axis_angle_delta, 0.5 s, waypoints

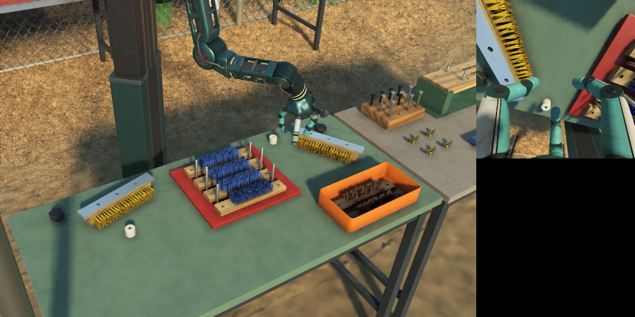R 442 -84 98, -2 0 -100, -86 -51 2, 64, tips 0 -40 153, 35 20 152, -35 20 152. Base. Camera 428 -1479 1044, -10 79 -61, 99 15 4

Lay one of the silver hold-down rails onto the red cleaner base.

position: 11.8 7.9 -3.0; rotation: -0.07 -0.06 -1.00 19.9; gripper: 6.4; thumb: 0.0 0.0 0.0; index: 0.0 0.0 0.0; middle: 0.0 0.0 0.0
base: 0.0 0.0 0.0
